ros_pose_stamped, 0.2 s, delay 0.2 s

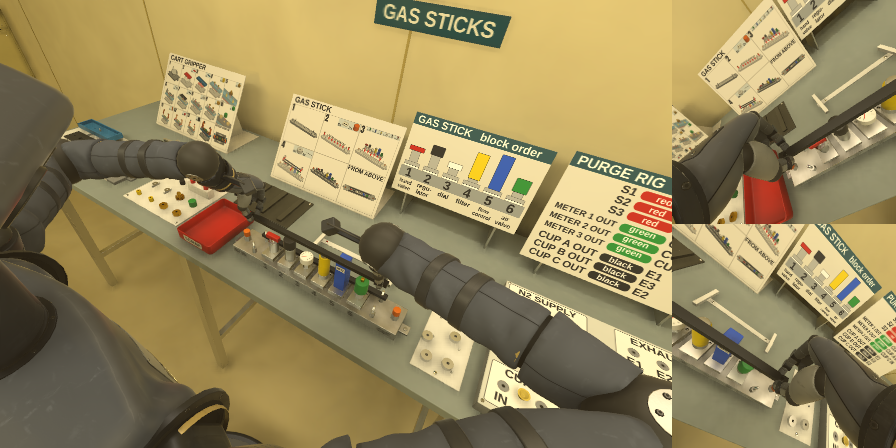R 501 -175 997, 1 0 -100, 100 0 1, 1, tips 16 35 124, 16 59 125, 6 45 62, -10 43 56, -22 42 51. L 503 175 997, 1 0 -100, -100 0 -1, 1, tips 15 -36 124, 16 -59 125, 7 -45 63, -10 -42 56, -22 -42 51. Base. Camera 67 -277 1520, 67 34 -66, 51 -85 8
right_pose: {position: {x: 0.5011, y: -0.1753, z: 0.9975}, orientation: {x: 0.706, y: 0.708, z: 0.002, w: 0.004}}
right_gripper: {position: 0.0014}
right_thumb: {thumb_x: 0.0156, thumb_y: 0.0354, thumb_z: 0.1242}
right_index: {index_x: 0.0160, index_y: 0.0585, index_z: 0.1251}
right_middle: {middle_x: 0.0063, middle_y: 0.0452, middle_z: 0.0624}
right_ring: {ring_x: -0.0100, ring_y: 0.0429, ring_z: 0.0556}
right_little: {little_x: -0.0218, little_y: 0.0417, little_z: 0.0510}
left_pose: {position: {x: 0.5032, y: 0.1752, z: 0.9974}, orientation: {x: -0.707, y: 0.708, z: -0.002, w: 0.003}}
left_gripper: {position: 0.0010}
left_thumb: {thumb_x: 0.0148, thumb_y: -0.0362, thumb_z: 0.1239}
left_index: {index_x: 0.0157, index_y: -0.0593, index_z: 0.1247}
left_middle: {middle_x: 0.0068, middle_y: -0.0451, middle_z: 0.0628}
left_ring: {ring_x: -0.0104, ring_y: -0.0424, ring_z: 0.0559}
left_little: {little_x: -0.0220, little_y: -0.0418, little_z: 0.0510}
base: {forward: 0.0000, left: 0.0000, turn_left: 0.000}

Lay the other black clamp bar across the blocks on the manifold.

right_pose: {position: {x: 0.4959, y: -0.1717, z: 0.9375}, orientation: {x: 0.706, y: 0.708, z: -0.003, w: -0.001}}
right_gripper: {position: 0.0000}
right_thumb: {thumb_x: 0.0184, thumb_y: 0.0555, thumb_z: 0.1168}
right_index: {index_x: 0.0194, index_y: 0.0377, index_z: 0.1164}
right_ring: {ring_x: -0.0101, ring_y: 0.0432, ring_z: 0.0554}
right_little: {little_x: -0.0213, little_y: 0.0410, little_z: 0.0512}
left_pose: {position: {x: 0.4967, y: 0.1790, z: 0.9373}, orientation: {x: -0.706, y: 0.708, z: 0.001, w: 0.001}}
left_gripper: {position: 0.0000}
left_thumb: {thumb_x: 0.0169, thumb_y: -0.0554, thumb_z: 0.1163}
left_index: {index_x: 0.0184, index_y: -0.0410, index_z: 0.1176}
left_middle: {middle_x: 0.0068, middle_y: -0.0451, middle_z: 0.0627}
left_ring: {ring_x: -0.0107, ring_y: -0.0426, ring_z: 0.0557}
left_little: {little_x: -0.0215, little_y: -0.0418, little_z: 0.0510}
base: {forward: -0.0001, left: 0.0000, turn_left: 0.000}
